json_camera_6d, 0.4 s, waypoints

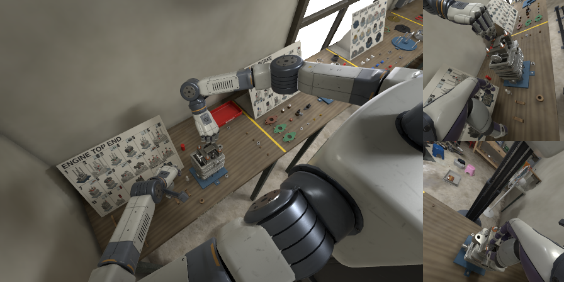R -2 -12 864, 0 54 84, 53 71 -46, 5, tips 15 32 124, 16 60 126, 7 44 74, -10 40 66, -21 39 59. L -149 171 817, 0 54 84, -22 82 -53, 81, tips 15 2 124, 24 -95 125, 6 -95 125, -10 -40 66, -21 -39 59. Base. Camera 950, 0 -54 -84
{"right": {"position": [-0.002, -0.012, 0.864], "rotation": [0.845, -0.451, 0.288, 0.535, 0.711, -0.457], "gripper": 0.005, "thumb": [0.015, 0.032, 0.124], "index": [0.016, 0.060, 0.126], "middle": [0.007, 0.044, 0.074], "ring": [-0.010, 0.040, 0.066], "little": [-0.021, 0.039, 0.059]}, "left": {"position": [-0.149, 0.171, 0.817], "rotation": [0.976, 0.184, -0.118, -0.219, 0.821, -0.528], "gripper": 0.081, "thumb": [0.015, 0.002, 0.124], "index": [0.024, -0.095, 0.125], "middle": [0.006, -0.095, 0.125], "ring": [-0.010, -0.040, 0.066], "little": [-0.021, -0.039, 0.059]}, "base": [0.000, 0.000, 0.000]}

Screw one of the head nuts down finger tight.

{"right": {"position": [-0.002, -0.012, 0.864], "rotation": [0.845, -0.451, 0.288, 0.535, 0.711, -0.457], "gripper": 0.001, "thumb": [0.016, 0.046, 0.120], "index": [0.018, 0.044, 0.121], "middle": [0.007, 0.044, 0.071], "ring": [-0.010, 0.040, 0.063], "little": [-0.021, 0.039, 0.057]}, "left": {"position": [-0.149, 0.172, 0.818], "rotation": [0.973, 0.193, -0.127, -0.231, 0.822, -0.520], "gripper": 0.082, "thumb": [0.015, 0.002, 0.125], "index": [0.024, -0.095, 0.125], "middle": [0.006, -0.095, 0.125], "ring": [-0.010, -0.040, 0.065], "little": [-0.021, -0.039, 0.059]}, "base": [0.000, 0.000, 0.000]}
